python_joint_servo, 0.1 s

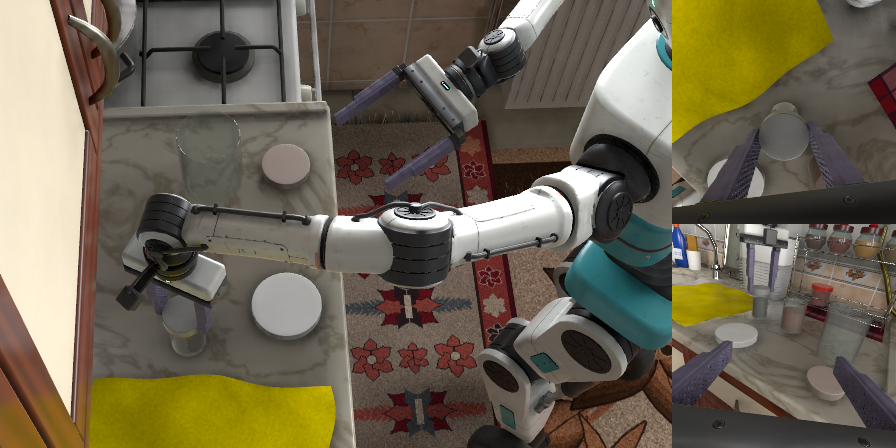R joints 72 6 -92 104 -163 28 -123, 388 287 1039, 26 93 -26, 96 -26 0, 128. L joints -33 120 3 54 130 -80 77, 403 670 1028, 0 0 -100, 96 29 0, 59. Torso joints 380. Camera -156 1067 2478, 30 -39 -87, -75 -66 4
right.servo_j([1.258, 0.102, -1.599, 1.811, -2.837, 0.491, -2.141])
right.gripper.move(0.128)
left.servo_j([-0.577, 2.095, 0.048, 0.946, 2.274, -1.402, 1.344])
left.gripper.move(0.059)
torso.move(0.380)

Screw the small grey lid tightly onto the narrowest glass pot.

left.servo_j([-0.578, 2.094, 0.049, 0.948, 2.273, -1.399, 1.346])
left.gripper.move(0.049)
